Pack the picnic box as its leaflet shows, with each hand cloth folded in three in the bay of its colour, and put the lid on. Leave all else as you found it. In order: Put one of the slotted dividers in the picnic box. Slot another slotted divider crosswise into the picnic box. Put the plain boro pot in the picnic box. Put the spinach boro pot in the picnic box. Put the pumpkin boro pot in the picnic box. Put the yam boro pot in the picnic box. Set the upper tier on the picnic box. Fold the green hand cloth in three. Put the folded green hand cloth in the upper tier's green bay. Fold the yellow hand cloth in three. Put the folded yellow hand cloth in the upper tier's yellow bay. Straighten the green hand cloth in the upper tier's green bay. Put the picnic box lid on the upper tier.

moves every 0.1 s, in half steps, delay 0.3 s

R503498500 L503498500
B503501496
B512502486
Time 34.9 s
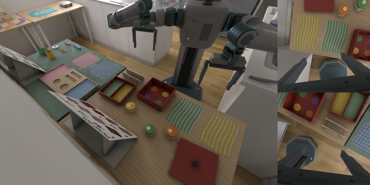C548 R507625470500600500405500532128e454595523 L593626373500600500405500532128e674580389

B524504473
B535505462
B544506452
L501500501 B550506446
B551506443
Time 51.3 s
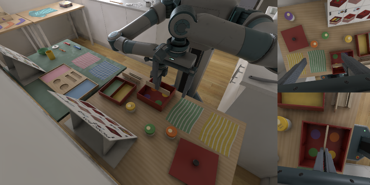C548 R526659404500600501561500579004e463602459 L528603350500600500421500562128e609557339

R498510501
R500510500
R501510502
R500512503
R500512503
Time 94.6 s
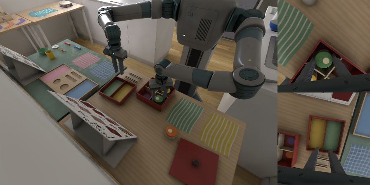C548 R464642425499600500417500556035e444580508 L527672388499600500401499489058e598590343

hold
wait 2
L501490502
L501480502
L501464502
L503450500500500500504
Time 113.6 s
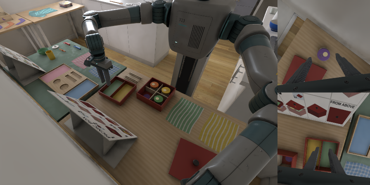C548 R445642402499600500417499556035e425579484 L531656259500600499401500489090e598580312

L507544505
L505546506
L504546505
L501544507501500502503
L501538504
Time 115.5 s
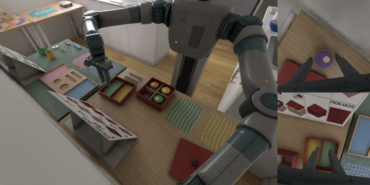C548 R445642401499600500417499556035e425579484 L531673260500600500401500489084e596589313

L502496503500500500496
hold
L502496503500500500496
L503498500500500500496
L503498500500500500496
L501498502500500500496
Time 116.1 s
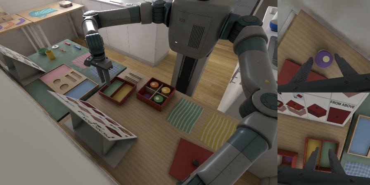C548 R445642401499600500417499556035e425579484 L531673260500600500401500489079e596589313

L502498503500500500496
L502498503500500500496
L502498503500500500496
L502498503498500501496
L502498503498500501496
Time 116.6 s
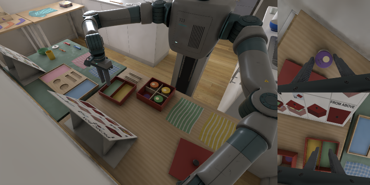C548 R445642401499600500417499556035e425579484 L531673260500600500401500489068e596589313

L504498502500500500496
L503498500500500500496
L501498502500500500496
hold
L502498503500500500496
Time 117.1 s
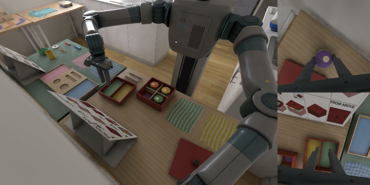C548 R445642401499600500417499556035e425579484 L531673260500600499401500489059e597589313

L502498503500500500496
L502498503500500500505
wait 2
L502490503
L502480503
L502460503
L502442503
L502430503
L502426503
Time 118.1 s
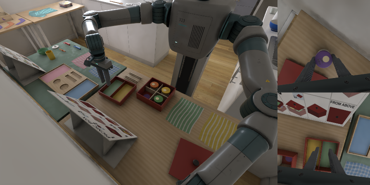C548 R445642401499600500417499556035e425579484 L531672260500600499401500489058e597589313

L499426511
L493430523
L483446549
L476466573
L472486591
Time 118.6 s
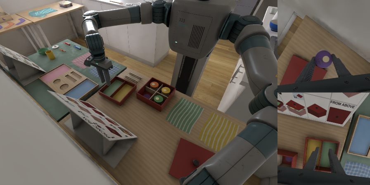C548 R445642401499600500417499556035e425579484 L531658260500600499401500489058e600581311

L476496595
L477500597
L475500598
L474500599503500500500
L472500598
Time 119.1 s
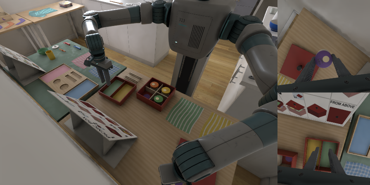C548 R445642402499600500417500556035e425579484 L526651275500600498401500489058e604577310

L471498596
L470496597
L471494599
L474494599
L474492599
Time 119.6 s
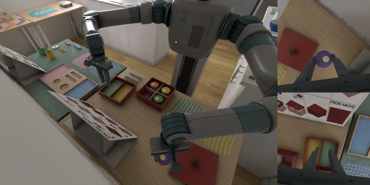C548 R445642401499600500417499556035e425579484 L520652297500600499401500489058e604578310

L474492599
L471492596e454496513
L468496596
L468498596
L472502598
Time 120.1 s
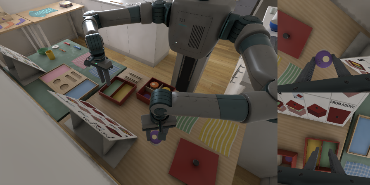C548 R445642402499600500417499556035e425579484 L513651319500600499401500489058e598578312

L476502595
R503498500 L475502591
L476502580
L481500566
L486498547
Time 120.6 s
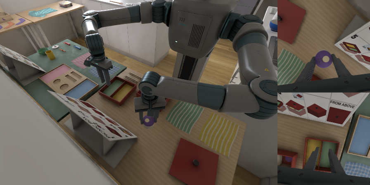C548 R445642402499600500417499556035e425579484 L506651340500600499401500489058e587578315

L493498531
L498498514
L501498507
hold
hold
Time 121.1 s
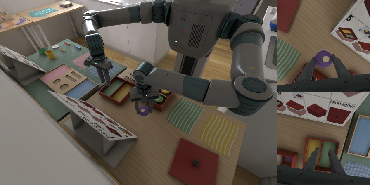C548 R445642402499600500417500556035e425579484 L502651353500600499401500489058e579579319

hold
hold
hold
L503498498
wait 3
B499500500
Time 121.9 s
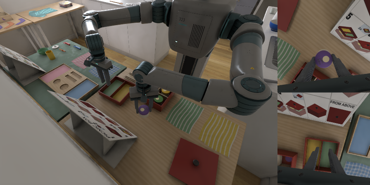C548 R445642402499600500417500556035e425579484 L501651354500600500401500489058e579579319

B491500500
B477500500
B461500500
B451500500
B447500500
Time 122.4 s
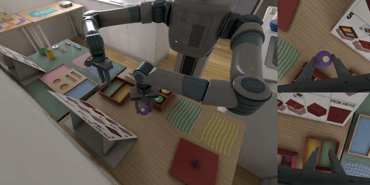C548 R446643403500600500417500556035e426579485 L502652355500600500401500489058e580579320

B451500500
B461500501
B477500501
hold
L499502496
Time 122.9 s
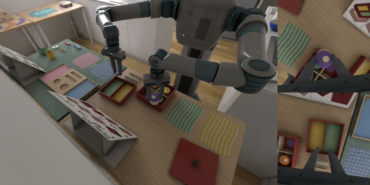C548 R463641424499600500417500556035e441579504 L519650377500600499401499489058e595579339

hold
hold
hold
hold
hold
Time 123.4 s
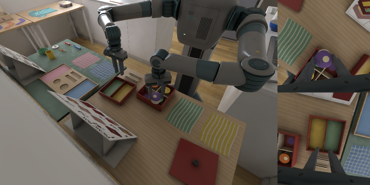C548 R464643425500600500417500555035e445579508 L521652378500600500401500489058e598579344

hold
hold
hold
hold
L499498508
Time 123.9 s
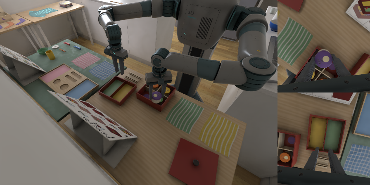C548 R465642426499600500417500555035e445579508 L521651378500600500401500489058e599579344

L492500519
L481500538
L475500552
L468500566
L466502570
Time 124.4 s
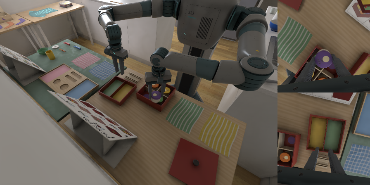C548 R465642426499600500417499555035e445579508 L520651380500600500401500489058e598579344

L463502572
L466506570
L473518559
L483530544
L493538523
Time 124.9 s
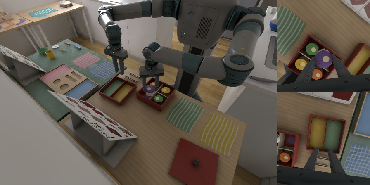C548 R465642426499600500417500555035e445579508 L512652395500600500401500489058e586580351

L499538511
L502536503
L504530502
L503522500
L500512500
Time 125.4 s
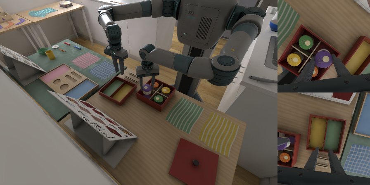C548 R465642426499600500417499555035e445579508 L509659402500600500401500489058e580584356

hold
hold
L503498500
hold
hold
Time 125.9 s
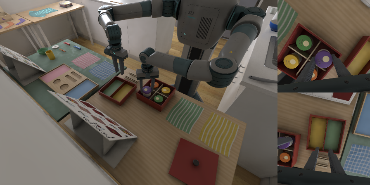C548 R465642426499600500417500555035e445579508 L509664402500600500401500489058e580587357

L503500500
L504504499
L504506499
L503508500
L503510500
L503512500
L502510499
L502510499
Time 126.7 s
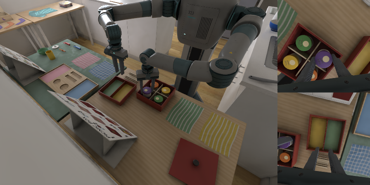C548 R465642426499600500417500555035e445579508 L509665402500600500401500489058e580588356

L502510499
L503510500
L501510502
L503508500
L503510500
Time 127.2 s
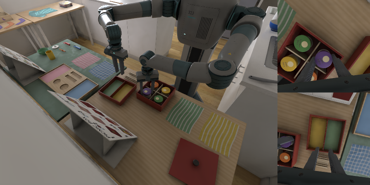C548 R465642426499600500417500555035e445579508 L509668402500600500401500489058e580590357

L503510500
L503510500
L501510502
L501508502
L501508502
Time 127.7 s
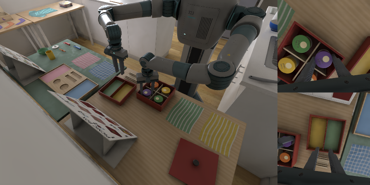C548 R465642426499600500417500555035e445579508 L509671402500600500401500489058e580591357

L503498500
hold
hold
hold
hold
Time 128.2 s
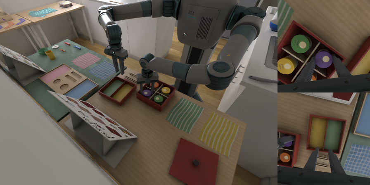C548 R465642426499600500417500555035e445579508 L509672402500600500401500489058e580592357

hold
L502498499500500500514
L502498499500500500509
hold
hold
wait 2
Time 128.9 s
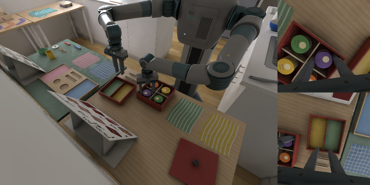C548 R465642426499600500417500555035e445579508 L509672402500600500401500489067e580592357

L503490500
L503482500
L501464502
L504448502500500500503
L512434496500496500500
L524428489500492500496
L540430484501486502500
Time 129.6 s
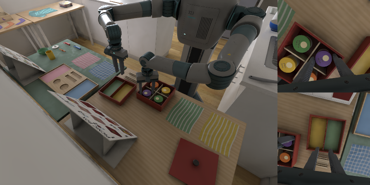C548 R465642426499600500417500555035e445579508 L509668402500600500401500489067e580591357

L552436479501482502496
R502502499 L570456476500478500500
R500506497 L583472473500474500496
R497516492 L593486470500472500500
R493524485500500500503 L599490471500470500496
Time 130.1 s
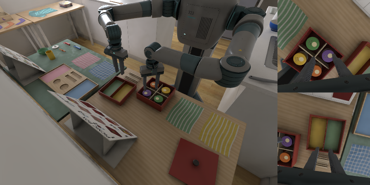C548 R465642426500600500417500555035e445579508 L516654399499600500402499480063e585582352

R490534480 L601490470500470497500
R487542480498500501495 L601492470500470497496
R485546481 L601492470502470499500
R485548484 L603492473502470499496
R485546481 L606490473502470499500
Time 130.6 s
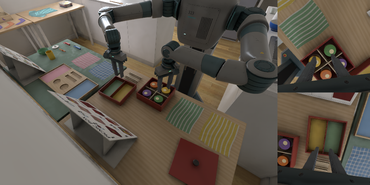C548 R463647423500600500417500555038e445581507 L536650392499600499409498459051e602580342

R488546481 L607490472500472497496
R488546481 L603490470499472498500
R490546485 L602490468499472498496
R493544491500500500503 L597492468502472499500
R495538494 L591494470502474499496
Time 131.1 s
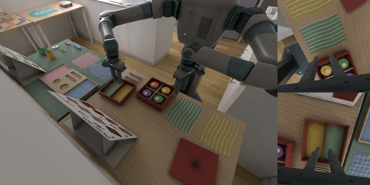C548 R459658419500600500417500556033e446586503 L559649385499600500420499439043e625580335

R499536496 L576496477502478499500
R500536497 L559496482499482498500
R500534500498500501503 L541498488499488498500
R500532500498500501496 L527498492500492500500
R501526502 L515498496
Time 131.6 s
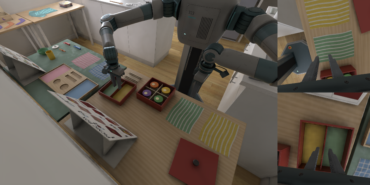C548 R458668417500600500417500556033e447591501 L578648379499600500434499425035e648580333

R500520500 L507498499500498500503
R501512502
R501506502 L501498502499500498496
R501502502
hold
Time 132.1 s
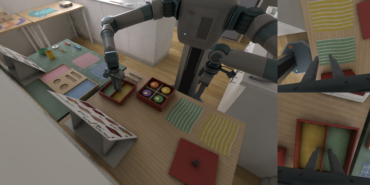C548 R457675416499600500417500555032e448594501 L583647377499600500438499422038e656580333

hold
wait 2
L501498502500500500503
hold
L501498502500500500495
hold
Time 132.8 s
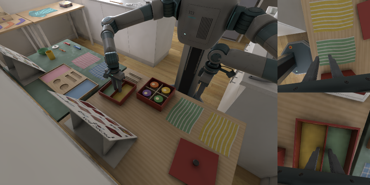C548 R457675417499600499417500555032e448595501 L583647377500600499438499422034e655580333

hold
hold
L501500502
L500500503e498494497
R500498503e498504494
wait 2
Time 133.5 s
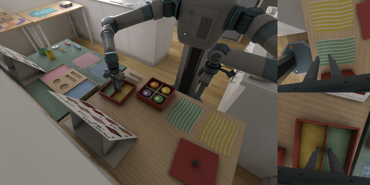C548 R457675417499600499417500555032e448595501 L582647377500600499438499422032e655579333

hold
hold
R503498500500500500468
hold
hold
R501498502
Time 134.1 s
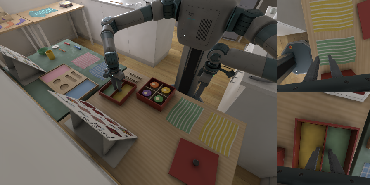C548 R457675417499600500417500556032e447595501 L582647377500600499438499422032e654578333

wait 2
R501494502
R501486502
R504472502
R506456501
R506442501
R504432502
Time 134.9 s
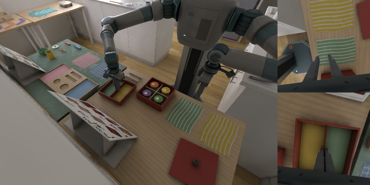C548 R457675417499600500417500556003e447595501 L582647377500600499438499422032e654578333

R501430502
R504434499
R518440494
R537448492
R561462488500502500500
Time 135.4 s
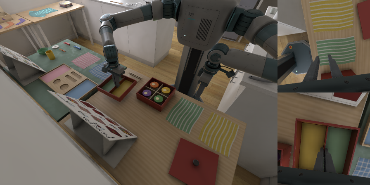C548 R458663417499600499417500556003e446590502 L582647377500600499438499422032e654578333

R579476487
R590488485500504500500
R590494485
R590498485
R587500488502502499500
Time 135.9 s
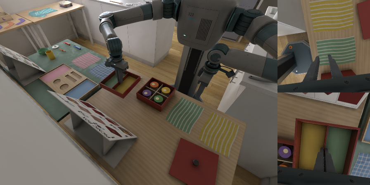C548 R467654415499600500417500556003e446586498 L582647377500600499438499422032e654578333

R590498488
R591496490500502500500
R591494487500502500500
R590496485499502498500e522504440
R590498483499504498500
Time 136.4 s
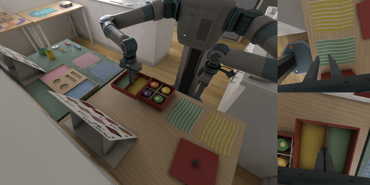C548 R486654411499600500419499558003e449588487 L582647377500600499438499422032e654578333

R589500484
R590502488
R590498488502502499500
R586498486
R579498487500502500500
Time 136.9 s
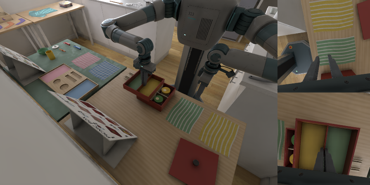C548 R506654408499600499420500560003e454590474 L582647377500600499438499422032e654578333

R555508493
R530514497
R511518501
R502516503
R502512503
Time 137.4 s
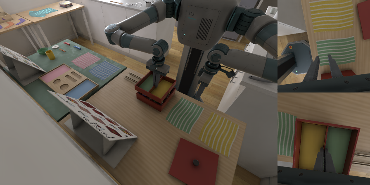C548 R524655404499600500421499561003e461592460 L582648377500600499438499422032e654578333

R501506502
hold
R500498500
hold
hold
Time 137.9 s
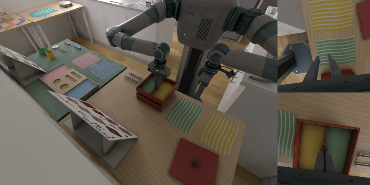C548 R525659404499600500421499561003e462595460 L582647377500600499438499422032e654578333

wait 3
R500496503
hold
hold
R500498503
R500500503
R500502503
R500502503500502500500
hold
R501500502
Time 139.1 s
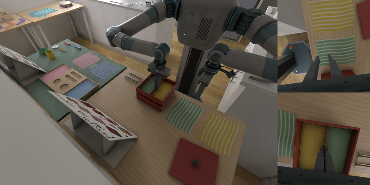C548 R525659404499600500421499561003e462595460 L582647377500600499438499422032e654578333

R500502500
R500504500
R501504502
R501502502
R501502502
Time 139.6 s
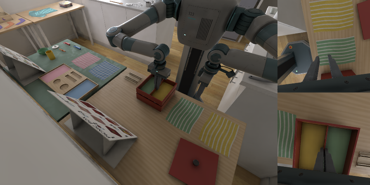C548 R525660404499600500422499562003e462596460 L582647377500600499438499422032e654578333

R501502502
R501504502
hold
R501502504
R501504504
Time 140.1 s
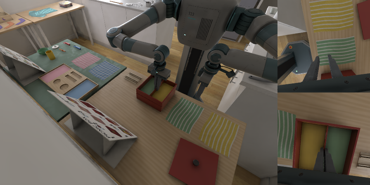C548 R525662404499600500421499562003e462597460 L582647377500600499438499422032e654578333

R500506503
R500508503500500500500
R500496503
hold
hold
hold
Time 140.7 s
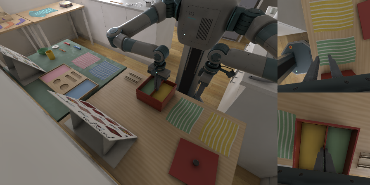C548 R525662404499600500421500562003e462597460 L582647377500600499438499422032e654578333

hold
hold
R500498503500500500522
hold
hold
hold
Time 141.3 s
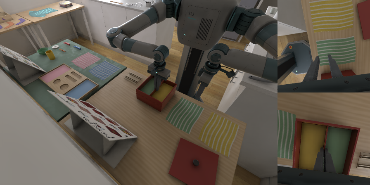C548 R525662404499600500421500562006e462597460 L582647377500600499438499422032e654578333

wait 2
R500492503
R501484504
R502466503
R504452505
R499438506 L500502503
R490432510 L499508506
